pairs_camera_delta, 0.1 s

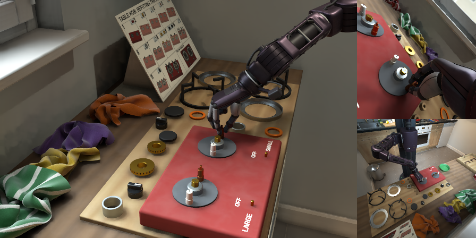R 105 23 978, -8 87 48, -100 -5 -9, 2, tips 12 30 104, 22 45 106, 5 45 104, -8 36 47, -18 35 43. Base. Camera 586, 0 -87 -49

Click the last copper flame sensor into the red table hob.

position x=+0 y=+1 z=+1 rotation rx=+0.0 ry=+0.0 rz=-0.2 grip=+2 thumb thumb_x=+0 thumb_y=-2 thumb_z=+0 index index_x=-1 index_y=+2 index_z=+0 middle middle_x=+0 middle_y=+2 middle_z=+0 ring ring_x=+0 ring_y=-1 ring_z=+0 little little_x=+0 little_y=+0 little_z=+0 | base forward=+0 left=+0 turn_left=+0.0
